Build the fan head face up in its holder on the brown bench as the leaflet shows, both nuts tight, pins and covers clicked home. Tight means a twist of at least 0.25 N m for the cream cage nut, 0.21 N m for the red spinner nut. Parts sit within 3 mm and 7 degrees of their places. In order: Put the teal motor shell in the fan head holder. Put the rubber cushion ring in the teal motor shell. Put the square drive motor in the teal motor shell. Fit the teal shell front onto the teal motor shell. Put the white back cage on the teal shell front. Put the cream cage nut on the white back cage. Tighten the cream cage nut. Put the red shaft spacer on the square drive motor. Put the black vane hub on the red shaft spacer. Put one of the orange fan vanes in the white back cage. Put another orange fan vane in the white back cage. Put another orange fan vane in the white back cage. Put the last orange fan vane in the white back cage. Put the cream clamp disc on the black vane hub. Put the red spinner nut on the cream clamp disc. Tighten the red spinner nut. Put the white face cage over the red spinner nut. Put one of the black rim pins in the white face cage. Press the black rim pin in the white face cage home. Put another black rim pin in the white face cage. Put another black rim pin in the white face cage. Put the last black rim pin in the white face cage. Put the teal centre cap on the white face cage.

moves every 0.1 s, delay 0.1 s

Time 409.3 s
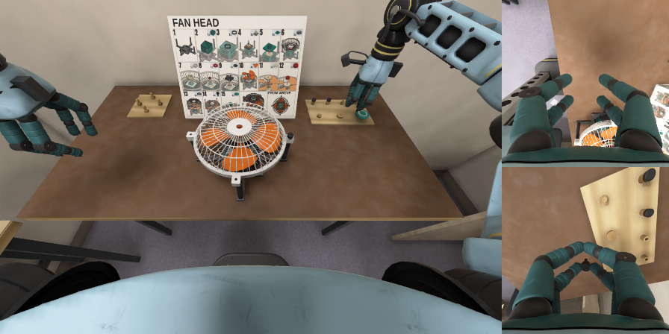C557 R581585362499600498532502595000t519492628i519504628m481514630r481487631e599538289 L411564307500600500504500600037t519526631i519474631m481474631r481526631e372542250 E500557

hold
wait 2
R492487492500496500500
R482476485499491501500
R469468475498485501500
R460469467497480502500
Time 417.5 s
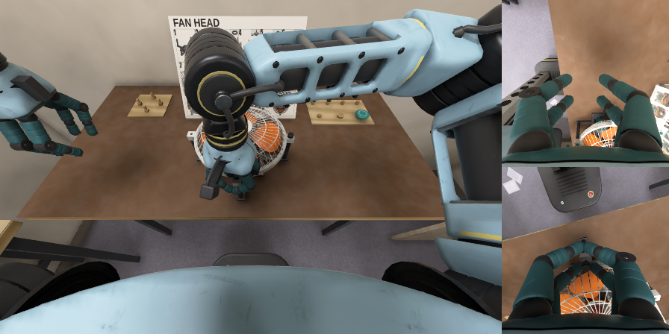C557 R490581291499600498403500525000t519492628i519504628m481514630r481488631e566528300 L412564307500600500504500600037t519526631i519474631m481474631r481526631e372542250 E500557

hold
hold
hold
hold
hold
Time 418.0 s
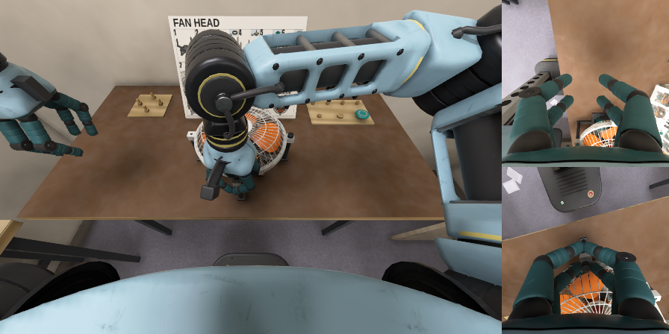C557 R490581291499600498403500525000t519492628i519504628m481514630r481488630e567528300 L412564307500600500504500600037t519526631i519474631m481474631r481526631e372542250 E500557

hold
R502501499
R503501499
R504500499
R504500499
hold
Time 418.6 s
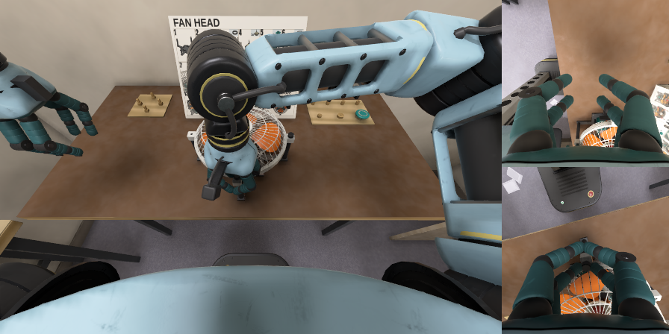C557 R490581291499600498403500525000t519492628i519504628m481514631r481488630e567528300 L412564307500600500504500600037t519526631i519474631m481474631r481526631e373542250 E500557

hold
R502501499
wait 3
R501499499
R500498498t500501499i500497498m500488495r500511495
R500495498500500499500t500495501i500506501m500496498r500502498
R501493498501500499500t500491502i500513503m500502500r500496500
